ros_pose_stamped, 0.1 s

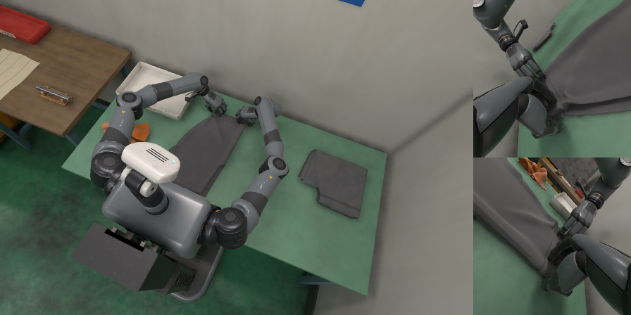R 686 -48 22, 9 6 -99, -4 100 6, 38, tips 17 20 124, 26 74 124, 6 74 125, -15 74 121. L 678 120 22, 9 -5 -99, -3 100 -5, 38, tips 17 -20 124, 26 -74 125, 6 -74 124, -15 -74 121. Base. Camera -66 -240 1162, 43 12 -90, 40 -91 8
right_pose: {position: {x: 0.6859, y: -0.0483, z: 0.0222}, orientation: {x: -0.020, y: 0.998, z: 0.031, w: 0.045}}
right_gripper: {position: 0.0376}
right_thumb: {thumb_x: 0.0170, thumb_y: 0.0196, thumb_z: 0.1237}
right_index: {index_x: 0.0260, index_y: 0.0737, index_z: 0.1244}
right_middle: {middle_x: 0.0056, middle_y: 0.0736, middle_z: 0.1249}
right_ring: {ring_x: -0.0150, ring_y: 0.0740, ring_z: 0.1214}
left_pose: {position: {x: 0.6781, y: 0.1195, z: 0.0217}, orientation: {x: -0.017, y: 0.999, z: -0.025, w: 0.045}}
left_gripper: {position: 0.0377}
left_thumb: {thumb_x: 0.0170, thumb_y: -0.0197, thumb_z: 0.1237}
left_index: {index_x: 0.0260, index_y: -0.0740, index_z: 0.1246}
left_middle: {middle_x: 0.0056, middle_y: -0.0739, middle_z: 0.1243}
left_ring: {ring_x: -0.0150, ring_y: -0.0740, ring_z: 0.1212}
base: {forward: 0.0000, left: 0.0000, turn_left: 0.000}

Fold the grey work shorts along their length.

right_pose: {position: {x: 0.6861, y: -0.0483, z: 0.0180}, orientation: {x: -0.020, y: 0.998, z: 0.031, w: 0.045}}
right_gripper: {position: 0.0374}
right_thumb: {thumb_x: 0.0170, thumb_y: 0.0199, thumb_z: 0.1236}
right_index: {index_x: 0.0260, index_y: 0.0735, index_z: 0.1249}
right_ring: {ring_x: -0.0153, ring_y: 0.0738, ring_z: 0.1214}
left_pose: {position: {x: 0.6783, y: 0.1195, z: 0.0174}, orientation: {x: -0.017, y: 0.999, z: -0.025, w: 0.045}}
left_gripper: {position: 0.0378}
left_thumb: {thumb_x: 0.0173, thumb_y: -0.0193, thumb_z: 0.1236}
left_index: {index_x: 0.0257, index_y: -0.0742, index_z: 0.1246}
left_middle: {middle_x: 0.0056, middle_y: -0.0731, middle_z: 0.1245}
left_ring: {ring_x: -0.0153, ring_y: -0.0738, ring_z: 0.1212}
